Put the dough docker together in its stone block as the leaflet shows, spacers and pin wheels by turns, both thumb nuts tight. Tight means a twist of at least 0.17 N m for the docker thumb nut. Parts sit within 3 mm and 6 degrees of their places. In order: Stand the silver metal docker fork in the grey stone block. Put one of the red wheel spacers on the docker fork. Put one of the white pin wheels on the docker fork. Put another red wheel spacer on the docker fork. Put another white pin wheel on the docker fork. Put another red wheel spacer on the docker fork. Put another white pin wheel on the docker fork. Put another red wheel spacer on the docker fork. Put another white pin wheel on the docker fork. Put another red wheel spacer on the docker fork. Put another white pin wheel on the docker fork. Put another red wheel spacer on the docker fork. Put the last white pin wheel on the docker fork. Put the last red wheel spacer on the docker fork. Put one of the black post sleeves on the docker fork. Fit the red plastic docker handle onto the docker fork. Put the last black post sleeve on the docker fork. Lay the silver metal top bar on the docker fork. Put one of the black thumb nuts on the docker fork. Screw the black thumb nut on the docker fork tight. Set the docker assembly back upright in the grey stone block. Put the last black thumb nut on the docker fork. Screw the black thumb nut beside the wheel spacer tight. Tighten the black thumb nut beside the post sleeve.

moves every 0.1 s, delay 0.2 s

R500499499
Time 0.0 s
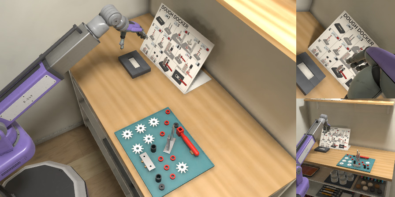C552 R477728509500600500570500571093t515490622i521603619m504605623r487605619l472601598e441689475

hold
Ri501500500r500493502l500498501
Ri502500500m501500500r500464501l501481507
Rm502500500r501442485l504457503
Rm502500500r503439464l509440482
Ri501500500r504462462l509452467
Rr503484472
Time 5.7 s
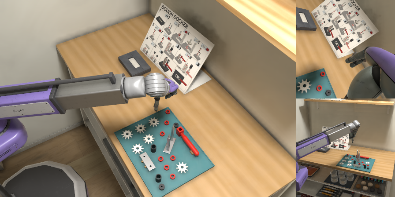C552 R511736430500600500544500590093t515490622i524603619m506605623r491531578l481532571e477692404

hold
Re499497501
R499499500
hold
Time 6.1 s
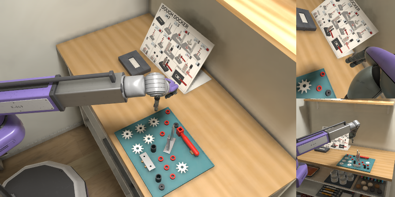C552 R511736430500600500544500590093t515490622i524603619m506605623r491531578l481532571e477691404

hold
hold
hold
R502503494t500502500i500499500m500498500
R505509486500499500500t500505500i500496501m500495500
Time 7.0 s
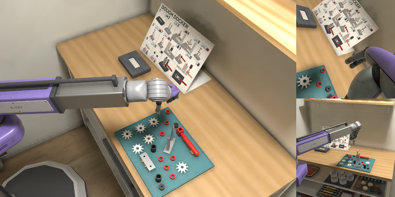C552 R513740425500600500543500590091t515494622i524600620m506601623r491531578l481532571e480693400

R513527472
R509529481
R504526491499499500500
R500519497
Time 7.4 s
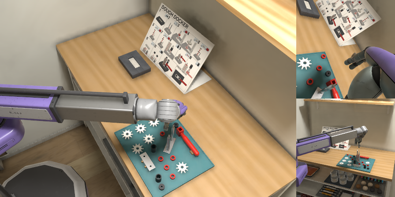C552 R520750412500600500538500592086t515497622i524598621m506598623r491531578l481532571e488702388

R499510500
hold
hold
R499505500
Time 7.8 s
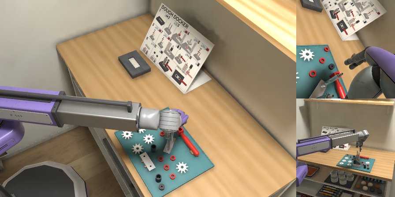C552 R521759409500600500538500593086t515497622i524598621m506598623r491531578l481532571e489709386

R499512500
R499517500
R499518500
R499517500
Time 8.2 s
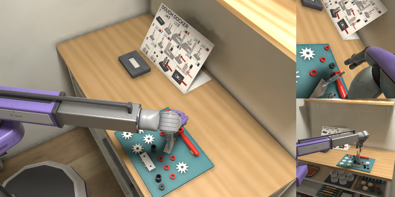C552 R521761409500600500538500593086t515497622i524598621m506598623r491531578l481532571e489712386

R499513499
R499508499
hold
hold
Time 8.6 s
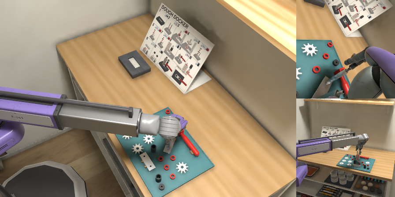C552 R521768409500600500538500593086t515497622i524598621m506598623r491531578l481532571e489718386

hold
Rt500503500i500497501m500497500
Rt500505500i500495501m500495500
Rm500495500
Rt500505500i500496501m500495500
